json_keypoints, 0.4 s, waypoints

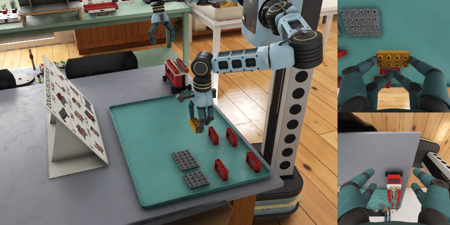R 470 -240 919, -8 33 -94, -97 -22 1, 80, tips 19 -48 131, 19 48 131, -19 48 131, -19 -48 131. L 389 418 846, 1 0 -100, 22 -98 1, 57, tips 19 35 130, 19 -38 131, -19 -5 130, -19 4 130. Base. Camera 574 1417 1510, -6 -85 -52, -100 9 -3
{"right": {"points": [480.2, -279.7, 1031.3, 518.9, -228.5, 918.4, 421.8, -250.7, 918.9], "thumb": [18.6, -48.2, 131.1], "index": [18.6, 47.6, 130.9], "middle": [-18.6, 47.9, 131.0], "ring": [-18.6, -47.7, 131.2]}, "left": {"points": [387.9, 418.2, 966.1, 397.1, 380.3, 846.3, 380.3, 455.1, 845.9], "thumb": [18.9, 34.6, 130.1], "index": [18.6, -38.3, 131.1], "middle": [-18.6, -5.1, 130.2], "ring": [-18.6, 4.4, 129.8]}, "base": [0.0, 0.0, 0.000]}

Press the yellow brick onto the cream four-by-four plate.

{"right": {"points": [480.4, -279.7, 1031.3, 519.2, -228.5, 918.3, 421.9, -250.8, 918.9], "thumb": [18.6, -48.5, 131.0], "index": [18.6, 47.8, 131.1], "middle": [-18.6, 48.0, 130.8], "ring": [-18.6, -47.4, 131.0]}, "left": {"points": [395.7, 337.9, 1013.5, 409.2, 309.5, 893.7, 382.3, 365.1, 893.4], "thumb": [18.8, 8.7, 122.9], "index": [18.6, 4.7, 116.1], "middle": [-18.6, 26.9, 105.8], "ring": [-18.6, -28.1, 106.0]}, "base": [-0.1, 0.1, 0.000]}
